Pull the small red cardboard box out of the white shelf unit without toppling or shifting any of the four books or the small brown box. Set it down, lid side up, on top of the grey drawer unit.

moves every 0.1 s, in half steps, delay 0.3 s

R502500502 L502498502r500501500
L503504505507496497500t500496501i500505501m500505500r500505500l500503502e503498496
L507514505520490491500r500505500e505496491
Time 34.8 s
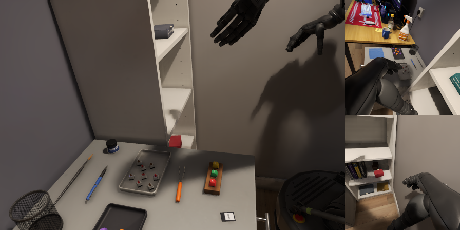C530 R623570476464588469437502578096t515488623i521606624m504606625r487607622l472604602e696595464 L533533428428563528527488596096t515512623i521394624m504394625r487393622l472396602e553467377

L511526508535482485500t500496501i500506501m500505500r500505500l500503502e510492483
L513536508545476480500t500494500i500504500m500505500r500505500l500504502e503510466
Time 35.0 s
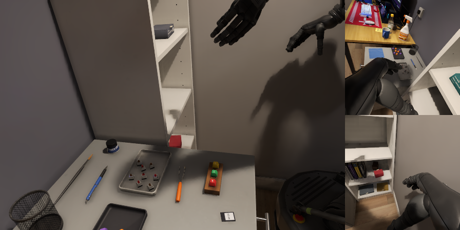C530 R623571476465588469437502578096t515488623i521606624m504606625r487607622l472604602e696595464 L533533429428563528527487596096t515512623i521395624m504394625r487394622l472396602e553467377

L515544510554470477500t500494501i500502500m500501500e485544451
L514548512558468476500t500484502i500507501m500504500e474572442
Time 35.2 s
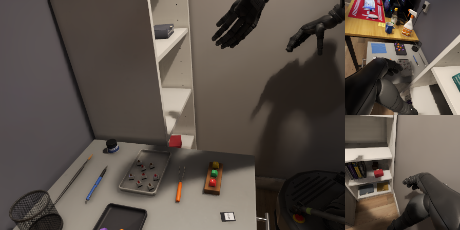C530 R623570476464588469437502578096t515488623i521606624m504606625r487607622l472604602e696595464 L533535429429563531522478595094t515508624i521399625m504398625r487398622l472398604e553467377

L514548516558466476500t500497500i500502500m500501500
L515548522558462476500t500491501i500505501m500504500
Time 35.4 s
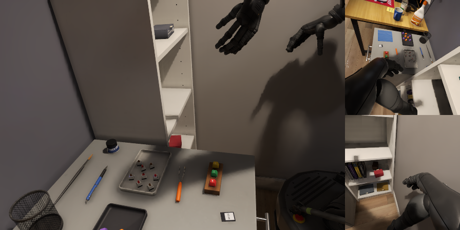C530 R623571476465588469437502578096t515488623i521606624m504606625r487607622l472604602e696595464 L535540430431563535510460591087t515504624i521403626m504401625r488401622l472401605e554467374

R502498502 L514546528558460478500t500507499i500497499m500501500
L514546532555458480500
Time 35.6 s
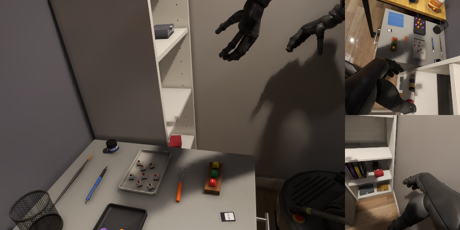C530 R623571476465588469437502578096t515488623i521606624m504606625r487607622l472604602e696595464 L536545431431560540495441580077t515497626i521406626m504402625r488402622l472402606e551474368

L513546536553458479500m500499500
L512546542553456479500t500503499
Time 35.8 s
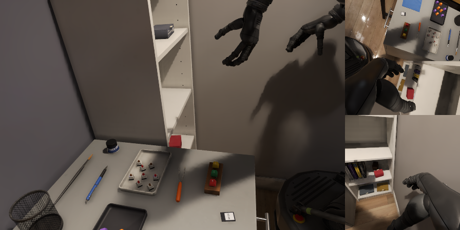C530 R623570476464588469437502578096t515488623i521606624m504606625r487607622l472604602e696595464 L537550434430557543479426564074t515495626i521407626m504404625r488402622l472402606e549483363

L512546544552454479500
L512546546550454477500
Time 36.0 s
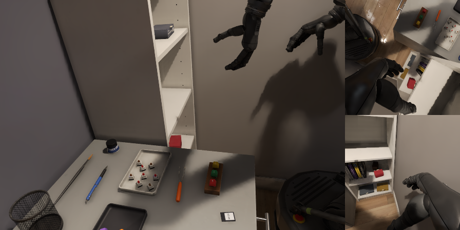C530 R623570476464588469437502578096t515488623i521606624m504606625r487607622l472604602e696595464 L538555437428554543464417543082t515501625i521404625m504404625r488402622l472402606e547492360

L509546550550454477500
L507544551552452479500
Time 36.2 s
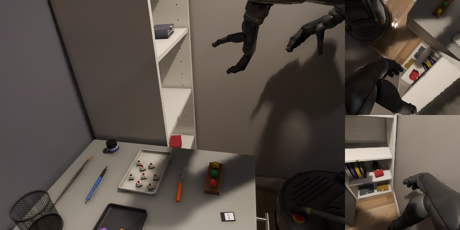C530 R623570476464588469437502578096t515488623i521606624m504606625r487607622l472604602e696595464 L539560441425551541453414520084t515503625i521404625m504403625r488402622l472402606e545500358

L505544551550452479500
L504544553550452477500
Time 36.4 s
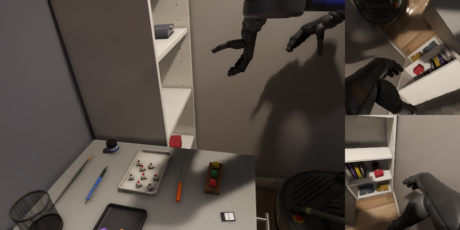C530 R623570476464588469437502578096t515488623i521606624m504606625r487607622l472604602e696595464 L540565446422551537444417495084t515503624i521404625m504403625r488402622l472402606e544505359

L502542553550452477500
L501542551550454477500
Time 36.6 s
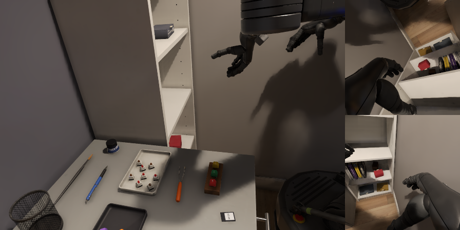C530 R623570476464588469437502578096t515488623i521606624m504606625r487607622l472604602e696595464 L541570451420550532441425470084t515503624i521404625m504403625r488402622l472402606e543511359

L497540548550454477500
L495540548550452477500
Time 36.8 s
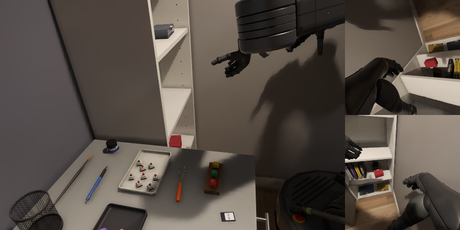C530 R623570476465588469437502578096t515488623i521606624m504606625r487607622l472604602e696595464 L541575456419552527442438447084t515503624i521404625m504403625r488402622l472402606e542519361

L491538545550454477500
L488536541550454477500
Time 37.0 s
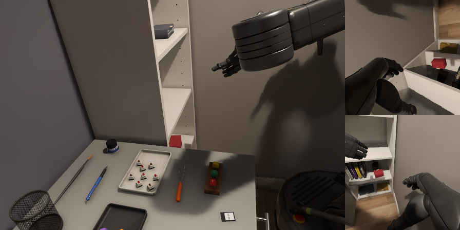C530 R623570476465588469437502578096t515488623i521606624m504606625r487607622l472604602e696595464 L541579461419554523448454428084t515503624i521404625m504403625r488402622l472402606e542527362

L487534536552454477500e557612500
L485532532552454477500e573618500
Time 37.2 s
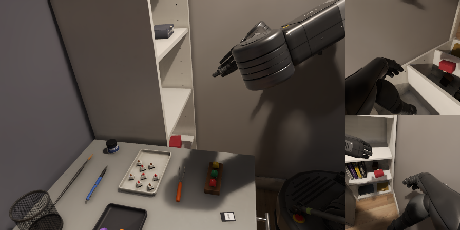C530 R623570476465588469437502578096t515488623i521606624m504606625r487607622l472604602e696595464 L541584466421558519459473413084t515503624i521404625m504403625r488402622l472402606e544537364

L482530528552456477500
L478530523554456477500
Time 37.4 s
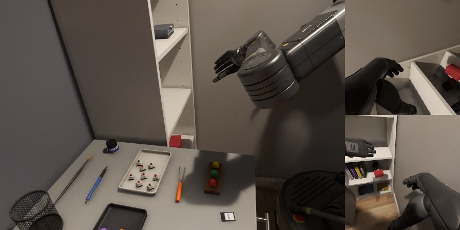C530 R623570476465588469437502578096t515488623i521606624m504606625r487607622l472604602e696595464 L539588471423562517473493404084t515503624i521404625m504403625r488402622l472402606e547548365

L475530519554456477500
L472528512555456480500
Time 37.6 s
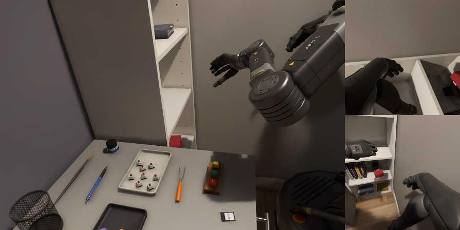C530 R623570476465588469437502578096t515488623i521606624m504606625r487607622l472604602e696595464 L538591474426565517489514402084t515503624i521404625m504403625r488402622l472402606e555560365

L471526508555458480500
L469526502557460480500
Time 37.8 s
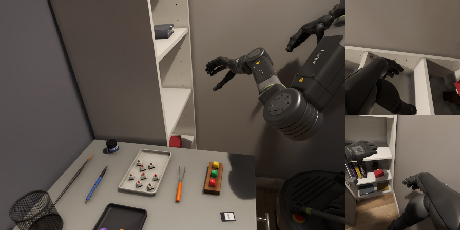C530 R623570476465588469437502578096t515488623i521606624m504606625r487607622l472604602e696595464 L536594476430568519507533406084t515503624i521404625m504403625r488402622l472402606e564572366

L466526495557462482500
L467528491555464484500e610542550
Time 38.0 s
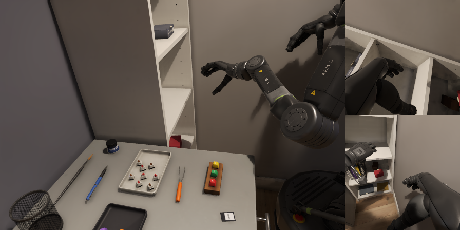C530 R623570476465588469437502578096t515488623i521606624m504606625r487607622l472604602e696595464 L533597478432570522524550417085t515503624i521403625m504403625r488402622l472402606e577582368

L471526492549470485500e571524541
L477518493538478489500e538512528
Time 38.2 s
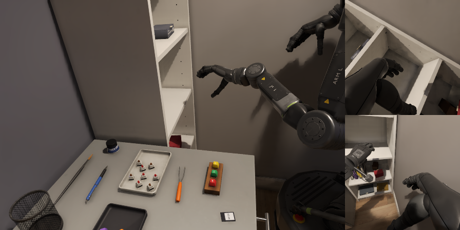C530 R623570476465588469437502578096t515488623i521606624m504606625r487607622l472604602e696595464 L530600478434570528539564434085t515503624i521403625m504403625r488402622l472402606e590590372

L486510496525486494500e522504517
hold
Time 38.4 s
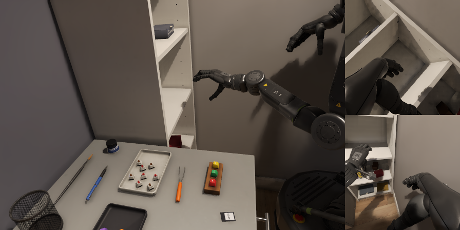C530 R623570476464588469437502578096t515488623i521606624m504606625r487607622l472604602e696595464 L527603477434568533551572453085t515503624i521403625m504403625r488402622l472402606e603595378

hold
hold
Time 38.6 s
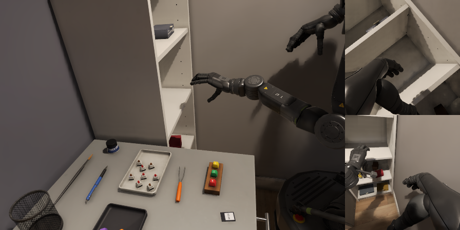C530 R623570476464588469437502578096t515488623i521606624m504606625r487607622l472604602e695595464 L524605477434566537556575466085t515503624i521403625m504403625r488402622l472402606e607596381

hold
hold
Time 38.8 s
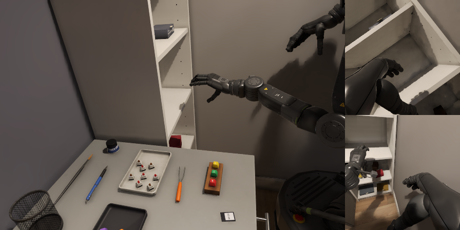C530 R623570476465588469437502578096t515488623i521606624m504606625r487607622l472604602e696595464 L524605477434565538557576469085t515503624i521403625m504403625r488402622l472402606e608596382

hold
L502498502
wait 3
R502504502e498506498 L500502502e489502494
R500514502e495516493 L500514502e474510486
R500530502498500500500e488532484 L502530500e478524487
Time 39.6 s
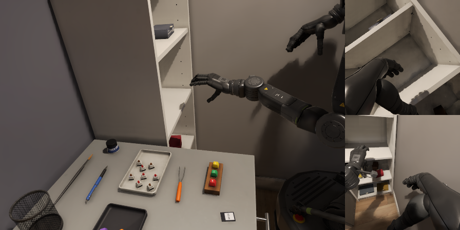C530 R623570476465588469437502578096t515488623i521606624m504606625r487607622l472604602e696595464 L524605477434565538557576469085t515503624i521403625m504403625r488402622l472402606e608596382

R497548504496500497500e489544480 L502544500498500498500e491538495
R497566506494500497500e503552482 L502554502e502546500
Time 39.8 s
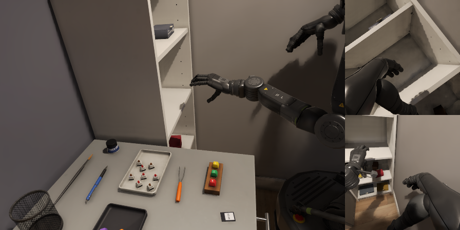C530 R623571476465588469437502577096t515488623i521606624m504606625r487607622l472604602e696595464 L524605477434565538557576469085t515503624i521403625m504403625r488402622l472402606e607596382

R499572508494500497500e512554490 L500554502e504546503
R501568508494500497500e507552495 L502548502e502546500
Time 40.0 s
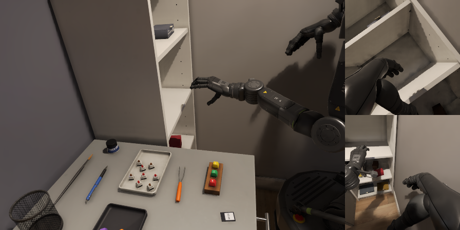C530 R623575476465588468437502577096t515488623i521606624m504606625r487607622l472604602e695598462 L524610477434565538557576468085t515503624i521403625m504403625r488402622l472402606e605598380

R499566506492500497500e503552496 L502544502e500546500
R497564504492500497500e500550498 L500542500e498544500
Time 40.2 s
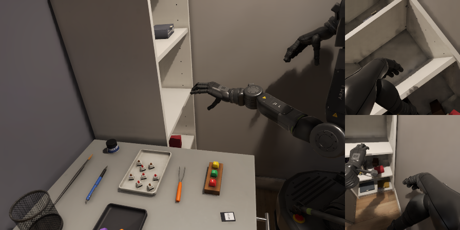C530 R623583476466588467437505577096t515488623i521606624m504606625r487607622l472604602e695604460 L524616477435566537558575468085t515503624i521403625m504403625r488402622l472402606e605603380

R499562504495500495500e500550498 L500542500e498544500
R499560504495500495500e498550500 L500540502e498544500
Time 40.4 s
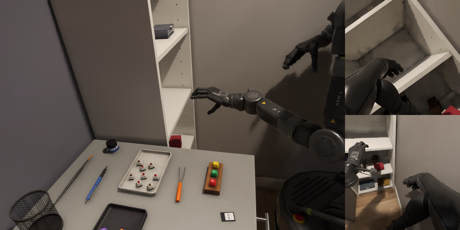C530 R623590477467588465437507577096t515488623i521606624m504606625r487607622l472604602e696609460 L524621477435566537558575468085t515503624i521403625m504403625r488402622l472402606e605608380

R499564504492500497500e500550498 L502540502e498544500
R499564504492500497500e502552498 L502540500e498544500
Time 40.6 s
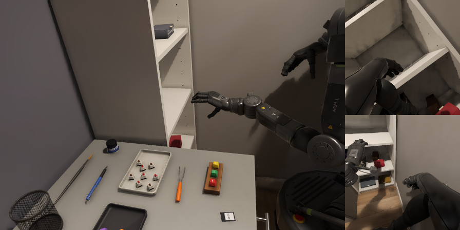C530 R622597477468587462437510577096t515488623i521606624m504606625r487607622l472604602e696615459 L524626477435566537558575468085t515503624i521403625m504403625r488402622l472402606e605613380

R502564502492500497500e502552498 L502538500e498544500
R500564502492500497500e500552498 L500536502e496544499
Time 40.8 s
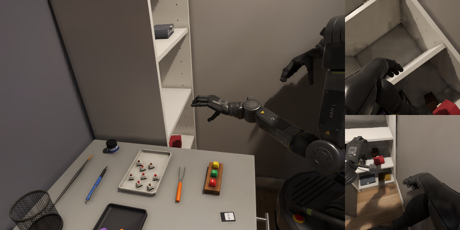C530 R622604477470587460437513577096t515488623i521606624m504606625r487607622l472604602e696620459 L524630477435566537558575468085t515503624i521403625m504403625r488402622l472402606e605617380

R500560502493500495500e492552499 L500528502e492544499
R500540502e483544504 L500514502e488538496
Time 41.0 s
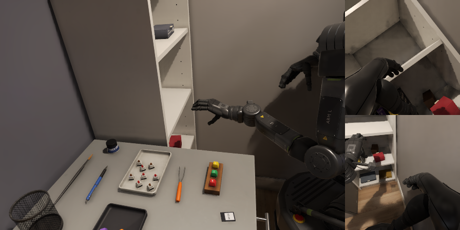C530 R622611477471586458437516576096t515488623i521606624m504606625r487607622l472604602e697625459 L524635477435566537558575468085t515503624i521403625m504403625r488402622l472402606e605622380

R502516502498500500500e487524504 L500500502502500502500e492522497
hold
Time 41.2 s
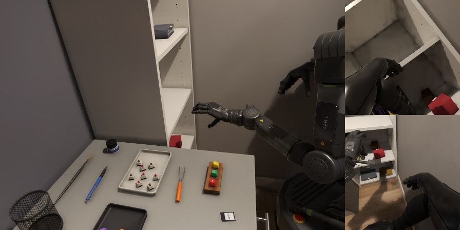C530 R622618477472585455438519576096t515488623i521606624m504606625r487607622l472604602e697631459 L524639477435566537558575468085t515503624i521403625m504403625r488402622l472402606e604627380

hold
hold
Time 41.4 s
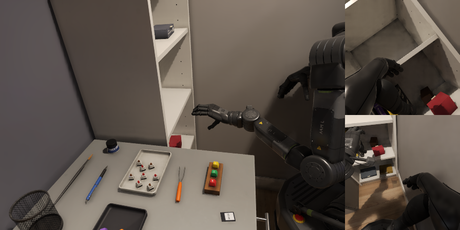C530 R622622477473585455438521576096t515488623i521606624m504606625r487607622l472604602e695636459 L524640477435566537558575468085t515503624i521403625m504403625r488402622l472402606e603631379

hold
L491514505503496494500
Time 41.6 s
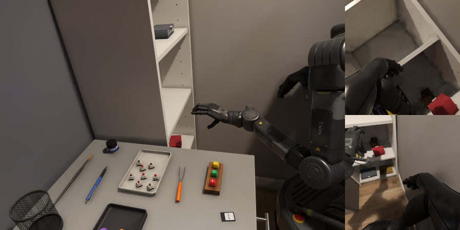C530 R622621478472585454438520576096t515488623i521606624m504606625r487607622l472604602e694637459 L524639477434565538557576469085t515503624i521403625m504403625r488402622l472402606e602632379

L478530511508492489500
L463546517513488482500e488512541
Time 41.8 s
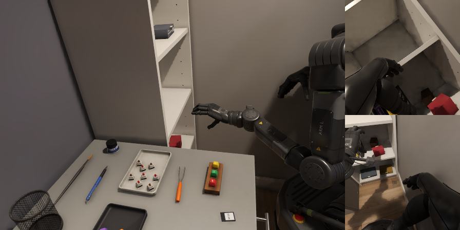C530 R622621478473585454438521576096t515488623i521606624m504606625r487607622l472604602e695637459 L524639477434565538557576469085t515503624i521403625m504403625r488402622l472402606e603632379

L453560519517484478500e468510542
L445566520518482474500e467510548
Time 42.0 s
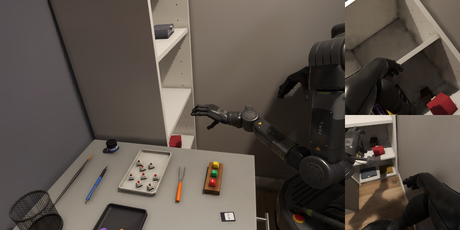C530 R622621478473585454438521576096t515488623i521606624m504606625r487607622l472604602e695637459 L522641478435566538560575471085t515503624i521403625m504403625r488402622l472402606e603632380

L443570520518482474500e477510559
L443568520520482475500e477508563
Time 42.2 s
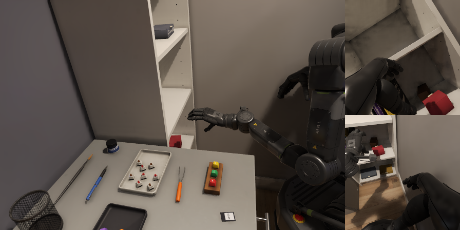C530 R622621478473585454438521576096t515488623i521606624m504606625r487607622l472604602e695637459 L518647480438569539566572478085t515503624i521403625m504403625r488402622l472402606e602633385

L443570520520482473500e460502553
L443568518518484472500e454498552
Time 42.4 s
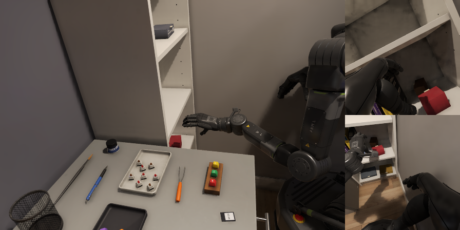C530 R622622478473585454438521576096t515488623i521606624m504606625r487607622l472604602e695637459 L512655482443572539574566487085t515503624i521403625m504403625r488402622l472402606e598635390

L445564516516484476500e464496555
L456550514515486480500
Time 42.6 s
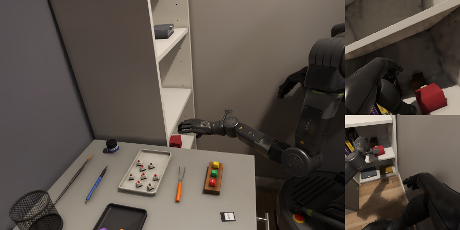C530 R622622478473585454438521576096t515488623i521606624m504606625r487607622l472604602e695636459 L506663484447574541580559497085t515503624i521403625m504403625r488402622l472402606e596635396

L470536512510490485500
L485518504505494493500
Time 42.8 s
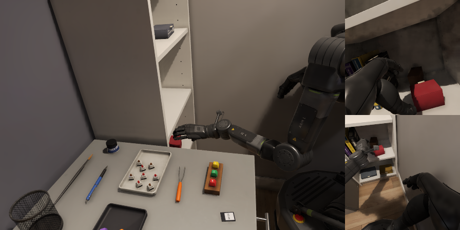C530 R622622478473585454438521576096t515488623i521606624m504606625r487607622l472604602e695637459 L500670486452576543586551506085t515503624i521403625m504403625r488402622l472402606e591635402

hold
hold
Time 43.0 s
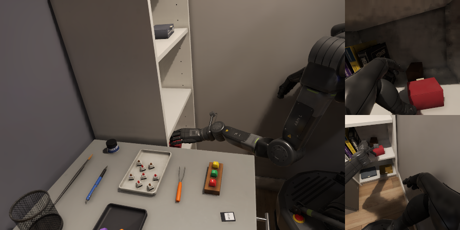C530 R622622478473585454438521576096t515488623i521606624m504606625r487607622l472604602e695637459 L495675488455577545589545512085t515503624i521403625m504403625r488402622l472402606e588635408

L502496500
hold
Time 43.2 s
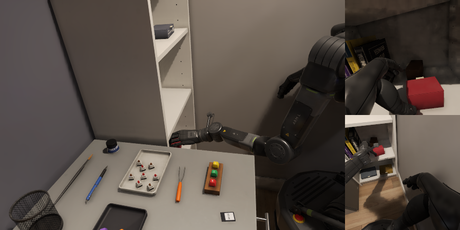C530 R622622478473585454438521576096t515488623i521606624m504606625r487607622l472604602e695637459 L494677488456577545589542514085t515503624i521403625m504403625r488402622l472402606e587635410

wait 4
L489510506499504494500
L478522515498508486500
L473528520498510484500
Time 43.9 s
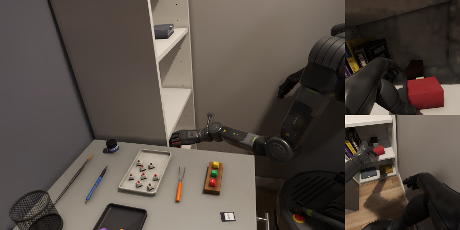C530 R622622478473585454438521576096t515488623i521606624m504606625r487607622l472604602e695637459 L494677488456577545589543514085t515503624i521403625m504403625r488402622l472402606e587635410

L475532521500510486500
L481534519499506490500
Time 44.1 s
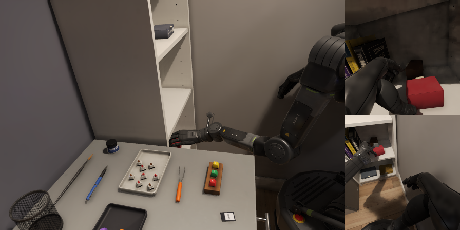C530 R622622478473585454438521576096t515488623i521606624m504606625r487607622l472604602e695637459 L494678489458578546590541513085t515503624i521403625m504403625r488402622l472402606e586634411

L487532518499504494500
L493528517
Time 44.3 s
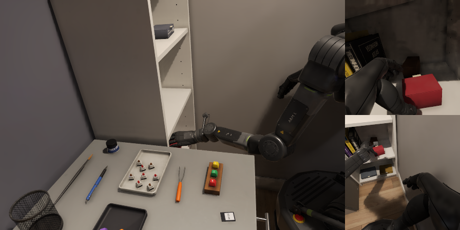C530 R622622478473585454438521576096t515488623i521606624m504606625r487607622l472604602e695637459 L491682491464581546593535510085t515503624i521403625m504403625r488402622l472402606e581632413

L496524514
L501514508
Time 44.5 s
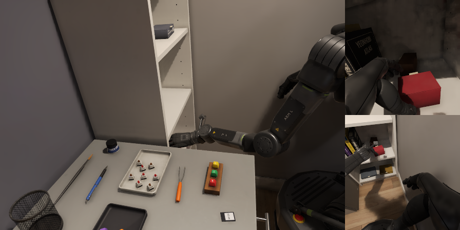C530 R622622478473585454438521576096t515488623i521606624m504606625r487607622l472604602e695637459 L488686493469582547595532507085t515503624i521403625m504403625r488402622l472402606e577631416

L500502502
L500496500500500500500
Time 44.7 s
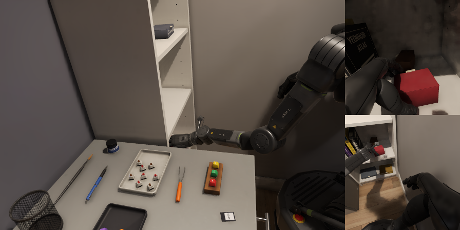C530 R622622478473585454438521576096t515488623i521606624m504606625r487607622l472604602e695637459 L487689495470583547595531506085t515503624i521403625m504403625r488402622l472402606e576630420

hold
hold
